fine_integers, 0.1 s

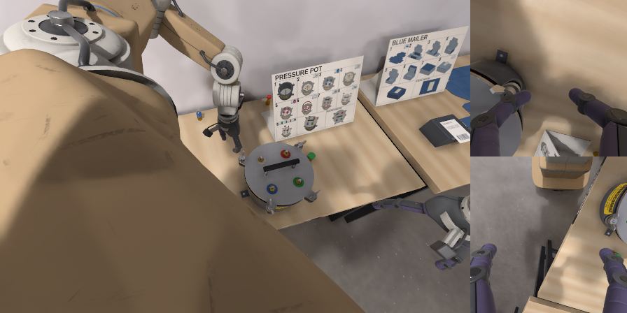R 398 -93 343, 0 0 -100, 0 100 0, 126, tips 0 -74 146, 0 74 147. L 268 399 191, 0 0 -100, -5 100 0, 47, tips 0 34 146, 0 -30 147. Base. Head 55 60. Camera 54 57 799, 28 41 -87, 82 -57 0
39841,-9320,34282,-2,-31399,31,12610,0,-7439,14612,0,7364,14674,26800,39921,19064,-760,31370,3,4724,0,3399,14645,0,-2985,14651,0,0,0,9592,10457

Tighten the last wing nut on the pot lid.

39848,-9320,34271,1,-31394,15,12610,0,-7436,14613,0,7360,14675,27315,37838,19461,-4556,31056,-13,4669,0,3295,14636,0,-3025,14738,-18,-8,3,9589,10457
